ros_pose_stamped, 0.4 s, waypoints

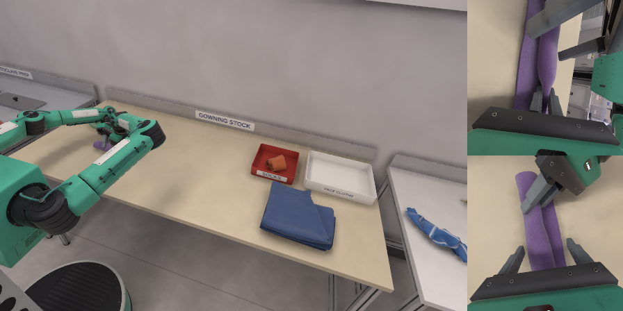R 660 13 38, 3 30 -95, 100 -3 2, 88. L 647 101 25, -76 -33 -57, -61 2 80, 12. Base. Camera -236 -860 901, 76 18 -62, 29 -96 7
right_pose: {position: {x: 0.6598, y: 0.0133, z: 0.0379}, orientation: {x: -0.708, y: -0.689, z: -0.119, w: 0.099}}
right_gripper: {position: 0.0880}
left_pose: {position: {x: 0.6474, y: 0.1012, z: 0.0255}, orientation: {x: 0.670, y: -0.578, z: -0.201, w: 0.420}}
left_gripper: {position: 0.0117}
base: {forward: 0.0000, left: 0.0000, turn_left: 0.000}

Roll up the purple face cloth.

right_pose: {position: {x: 0.6610, y: 0.0134, z: 0.0199}, orientation: {x: -0.709, y: -0.688, z: -0.114, w: 0.104}}
left_pose: {position: {x: 0.6474, y: 0.1012, z: 0.0254}, orientation: {x: 0.670, y: -0.578, z: -0.202, w: 0.421}}
left_gripper: {position: 0.0089}
base: {forward: 0.0000, left: 0.0001, turn_left: 0.000}
